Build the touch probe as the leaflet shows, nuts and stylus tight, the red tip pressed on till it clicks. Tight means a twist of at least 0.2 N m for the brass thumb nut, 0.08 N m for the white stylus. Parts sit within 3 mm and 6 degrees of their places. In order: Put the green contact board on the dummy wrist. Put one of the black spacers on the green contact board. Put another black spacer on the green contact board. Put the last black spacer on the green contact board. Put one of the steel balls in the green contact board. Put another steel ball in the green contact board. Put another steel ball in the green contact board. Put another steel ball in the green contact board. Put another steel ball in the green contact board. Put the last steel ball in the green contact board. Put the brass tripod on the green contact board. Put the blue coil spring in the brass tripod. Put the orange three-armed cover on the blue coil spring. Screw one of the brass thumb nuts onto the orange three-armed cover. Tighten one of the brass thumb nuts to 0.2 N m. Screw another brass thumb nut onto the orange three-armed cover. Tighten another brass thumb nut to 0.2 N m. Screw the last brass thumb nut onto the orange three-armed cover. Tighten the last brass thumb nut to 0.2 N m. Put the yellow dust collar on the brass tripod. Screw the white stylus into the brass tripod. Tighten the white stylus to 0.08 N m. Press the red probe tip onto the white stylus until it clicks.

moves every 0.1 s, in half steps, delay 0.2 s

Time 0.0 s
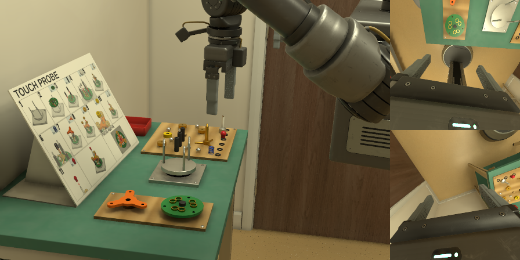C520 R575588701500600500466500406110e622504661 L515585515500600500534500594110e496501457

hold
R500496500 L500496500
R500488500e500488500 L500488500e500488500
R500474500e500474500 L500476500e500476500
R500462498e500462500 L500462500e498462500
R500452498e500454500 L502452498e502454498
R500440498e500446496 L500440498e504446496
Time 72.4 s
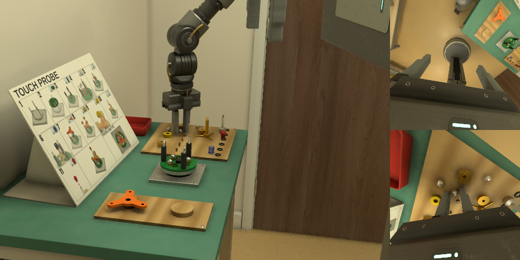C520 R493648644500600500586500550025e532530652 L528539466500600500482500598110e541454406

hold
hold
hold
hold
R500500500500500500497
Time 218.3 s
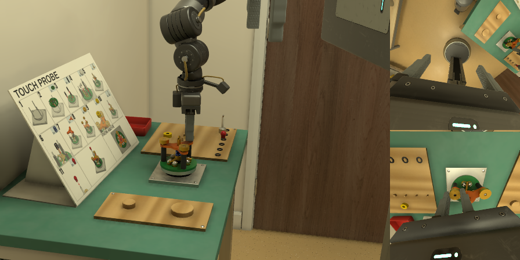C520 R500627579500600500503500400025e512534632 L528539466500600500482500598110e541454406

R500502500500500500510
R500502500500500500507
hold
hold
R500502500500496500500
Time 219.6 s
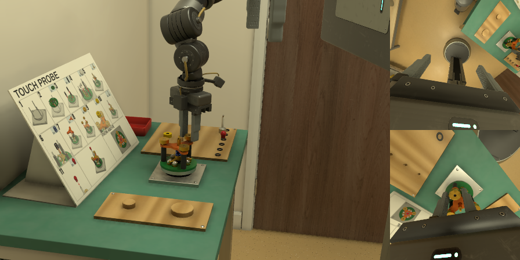C520 R500628579500600500582500443032e511532632 L528539466500600500482500598110e541454406

R500498498500370500500
R500498500500370500500
R500498500500370500500
R500498500500370500500e496490498
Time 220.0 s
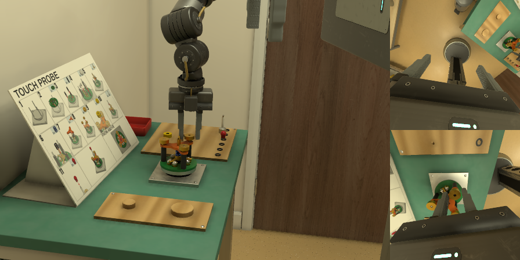C520 R500628579500600500597500525032e510530632 L528539466500600500482500598110e541454406

R500500500500372500500
R500500500500370500500
R500500500500370500500e494488497
R500498500500370500500
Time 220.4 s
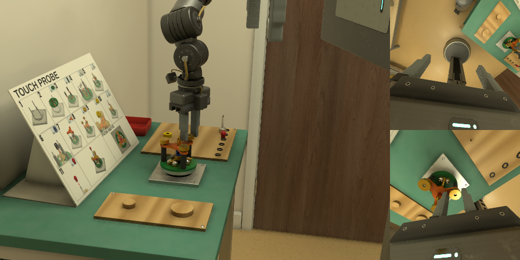C520 R500627579500600500545500589032e510529631 L528539466500600500482500598110e541454406

R500498500498370500500
R500500500500370500500e494488497
R500500500500370500500
R500500500500370500500
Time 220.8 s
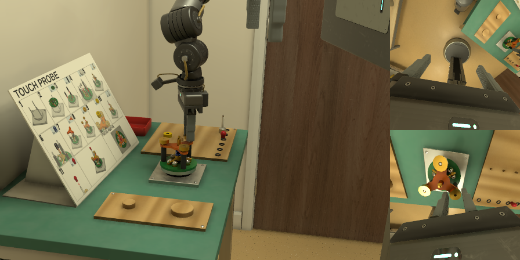C520 R500627579500600500462500593032e509527631 L528539466500600500482500598110e541454406

R502500500500370500500
R500500500498370500500e496488496
R500500500498370500500
R500500500500370500500
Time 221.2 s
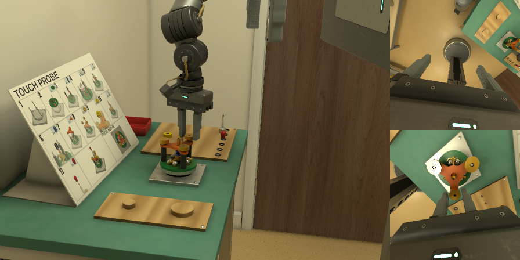C520 R500627579500600500405500532032e507525629 L528539466500600500482500598110e541454406

R500500500500372500500
R500500500500376500500e491484493
R500500500500402500500
R500498500500436500485
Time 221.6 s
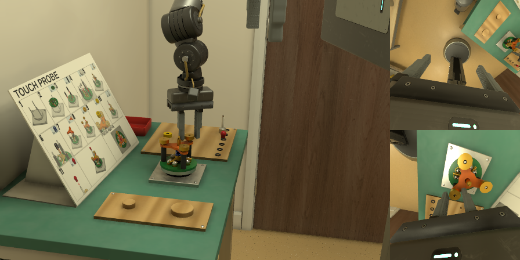C520 R500627579500600500413500450032e506523628 L528539466500600500482500598110e541454406

R502498500500470500500
hold
R500500500
R500500500500504500500
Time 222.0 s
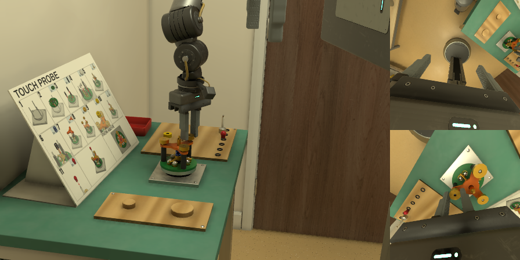C520 R500627579500600500431500427025e506521628 L528539466500600500482500598110e541454406

R500500500500526500500
R500500500500556500500
R500500500500590500500
R500500500500614500500
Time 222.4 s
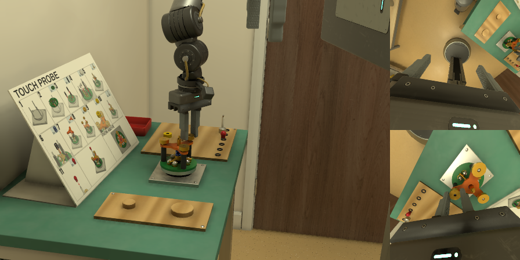C520 R500627579500600500420500439025e506522628 L528539466500600500482500598110e541454406

R500500500500626500500
R500500500500630500500e504508504
R500500500500632500500
R500500500500632500500
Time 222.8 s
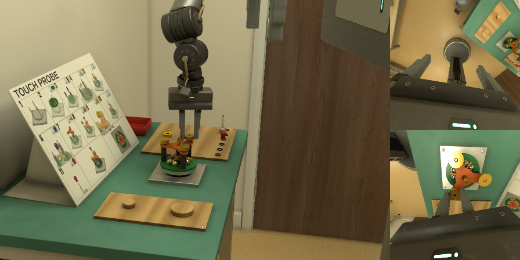C520 R500627579500600500401500513025e507524629 L528539466500600500482500598110e541454406

R500500500500630500500
R500500500500632500490e504508502
R500500500500632500500
R500500500500632500500
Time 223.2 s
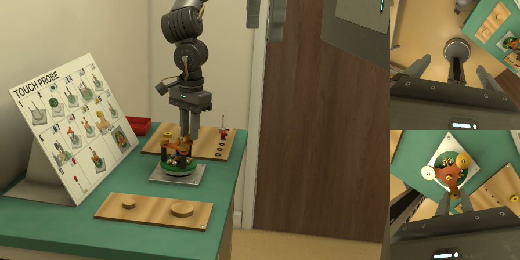C520 R500627579500600500446500584024e508526631 L528538466500600500482500598110e541454406

R500500500500630500500
R500500500500632500500
R500500500500630500500e502506500
R500502500500632500500
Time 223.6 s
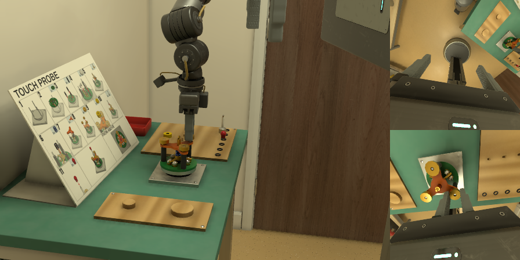C520 R500627579500600500529500596024e510528631 L528539466500600500482500598110e541454406

R500502500500632500500
R500502500500632498500
R500502500500632498500
R500502500500632500500e502506500
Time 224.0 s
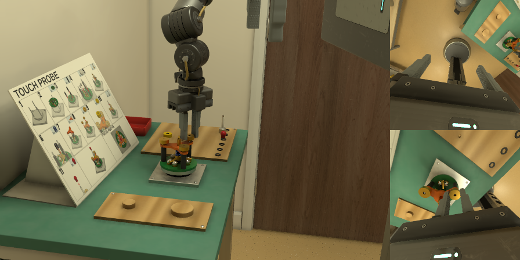C520 R500627579500600500592500540024e510530632 L528539466500600500482500598110e541454406

R500502500500630500500
R500502500500632500500
R500502500500632500500
R500502500500632500500
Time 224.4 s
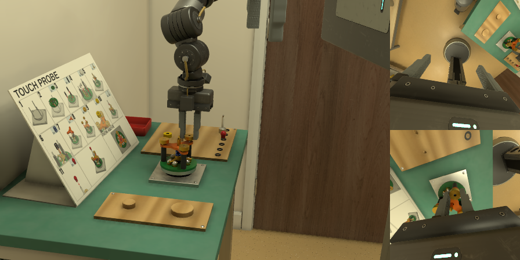C520 R500627579500600500590500456024e511532632 L528539466500600500482500598110e541454406

R500502500500630500500e502506502
R500502500500624500500
R500502500500598500500
R500502500500564500500
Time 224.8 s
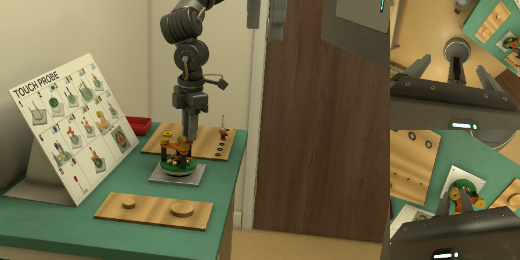C520 R500627579500600500526500403024e512533632 L528539466500600500482500598110e541454406

R500502500500530500500
R500502500500512500500
hold
hold
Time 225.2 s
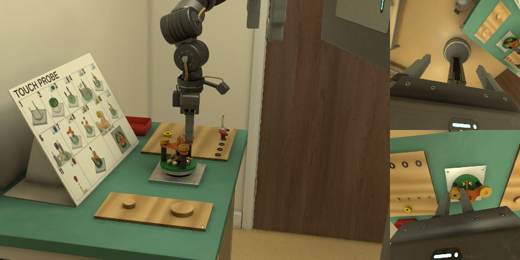C520 R500627579500600500496500400024e512534633 L528538466500600500482500598110e541454406

R500502500500498500510
R500502500500498500507
hold
hold
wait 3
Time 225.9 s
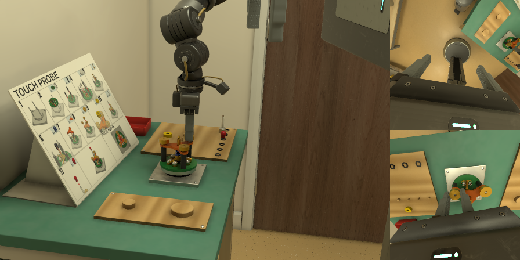C520 R500628579500600500496500400029e512534633 L528539466500600500482500598110e541454406

hold
R500498500500496500500
R502498498500474500500
R500498500500446500500
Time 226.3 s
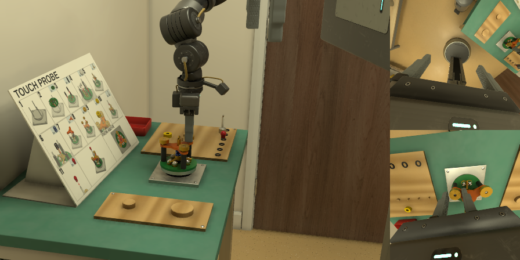C520 R500628579500600500497500400031e512534632 L528539466500600500482500598110e541454406

R500500500500412500500
R500500500500388500500e494488497
R500500500500374500500
R500498498500370500500
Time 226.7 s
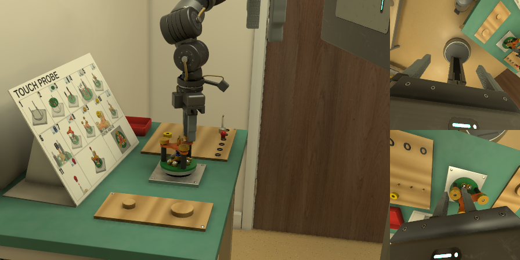C520 R500628579500600500546500411031e512533632 L528539466500600500482500598110e541454406

R502500500500370500500
R500500500500370500500e494486499
R500500500500372500500
R498498500500372500500
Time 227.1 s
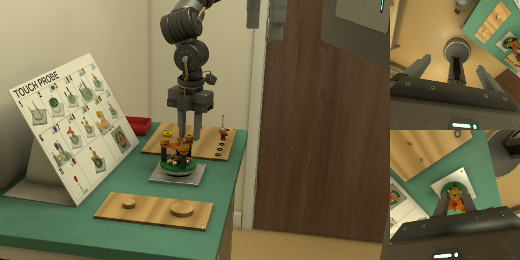C520 R500628579500600500597500477031e511531632 L528539466500600500482500598110e541454406

R500498500500372500500
R500500500500370500500
R502500500500370500500e494488497
R500500500500370500500
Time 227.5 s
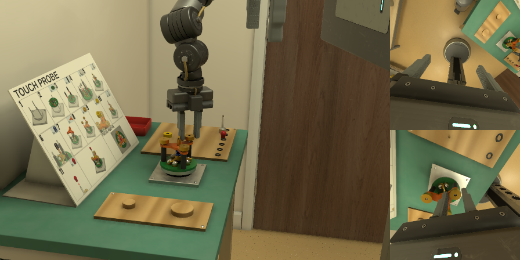C520 R499627579500600500582500558031e510530632 L528539466500600500482500598110e541454406

R500498500500370500500
R500500498500372500500
R502500500500370500500e493488495
R500500500498370500500
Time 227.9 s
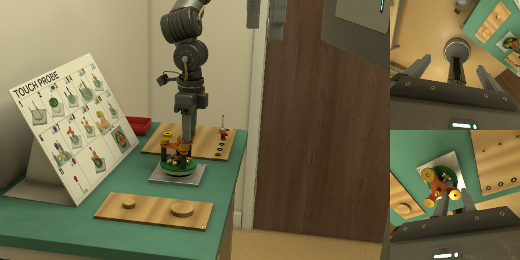C520 R500628579500600500510500600031e509528631 L528539466500600500482500598110e541454406

R500498500498370500500
R500500500500370500500
R500500500500370500500e493490495
R500500500500370500500
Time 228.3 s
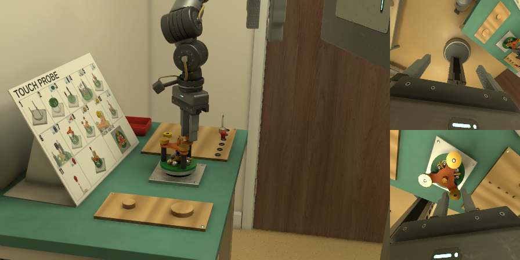C520 R500628579500600500431500573031e508526630 L528539466500600500482500598110e541454406

R500500500500370500500
R502500500500370500500e494488497
R500498500498370500500
R500498500498376500500
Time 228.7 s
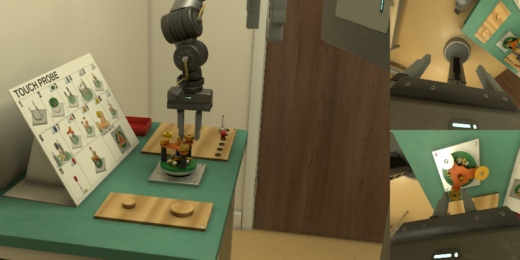C520 R500628579500600500400500496031e507524629 L528539466500600500482500598110e541454406

R500500500500404500500e493488495
R500500500500438500486
R500500500500470500500
hold
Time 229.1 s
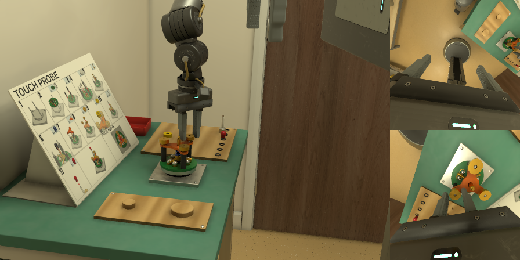C520 R499627579500600500424500435031e506522628 L528538466500600500482500598110e541454406

hold
R500500500500504500500
R500500500500526500500
R500500500500554500490
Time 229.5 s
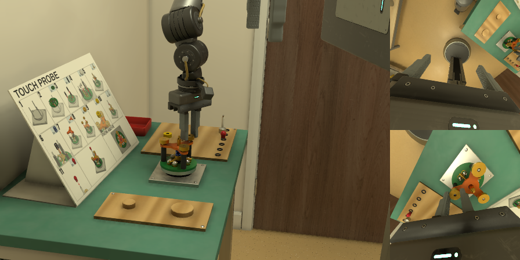C520 R500627579500600500426500432024e506522628 L528539466500600500482500598110e541454406

R500500500500588500500
R500500500500612500500
R500500500500626500500e504508502
R500500500500628500500
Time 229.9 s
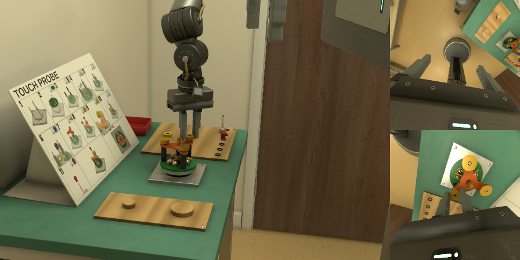C520 R500628579500600500403500477024e507524629 L528539466500600500482500598110e541454406

R500500500500630500500
R500500500500630500500
R500500500500630500500
R500500500500630498500e502506502
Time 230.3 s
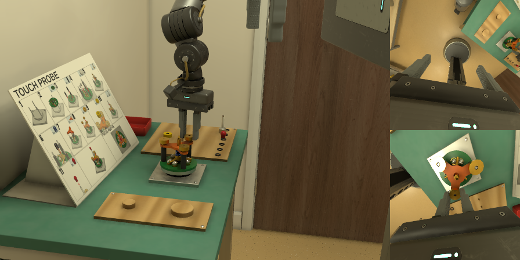C520 R500628579500600500418500558024e508525630 L528539466500600500482500598110e541454406

R500500500500630498500
R500500500500628500500
R500500500500630500500
R500500500500630500500
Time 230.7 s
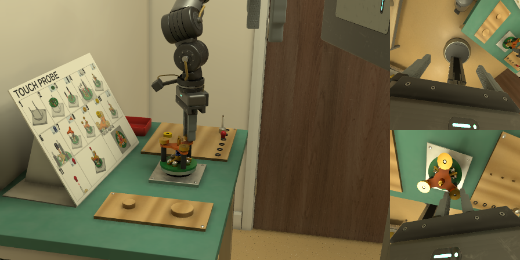C520 R500628579500600500490500599024e509527631 L528539466500600500482500598110e541454406

R500500500500630500500e504508502
R500500500500628500500
R500500500500630500500
R500500500500630500500
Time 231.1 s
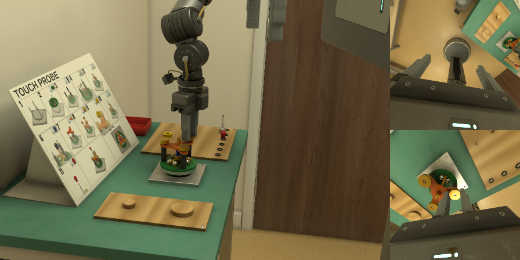C520 R500628579500600500568500573024e510529631 L528538466500600500482500598110e541454406

R500500500500630500500e502506500
R500500500500630500500
R500500500500630500500
R500500500500630500500
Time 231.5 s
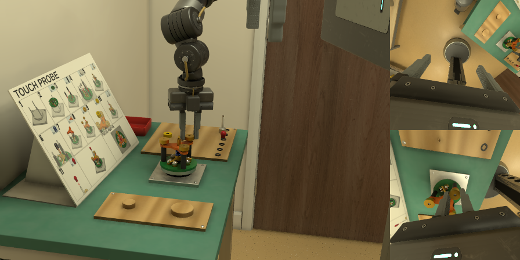C520 R500628579500600500600500496024e511531632 L528538466500600500482500598110e541454406

R500500500500628500500e504508504
R500500500500630500500
R500500500500630500500
R500500500500624500500e502504502
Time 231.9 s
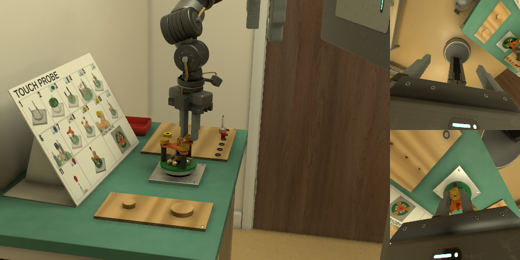C520 R500628579500600500562500422024e512533632 L528539466500600500482500598110e541454406

R500500500500596500500
R500500500500562500500
R500500500500530500500
hold
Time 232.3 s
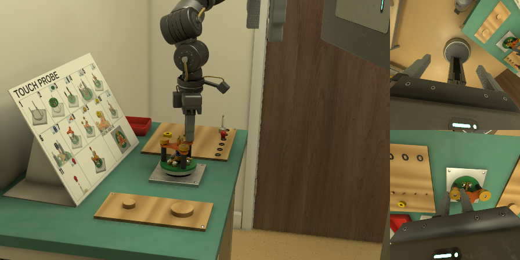C520 R500628579500600500502500400024e512534632 L528539466500600500482500598110e541454406

R500500500500502500500
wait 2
R500500500500500500510
R500500500500500500508
hold
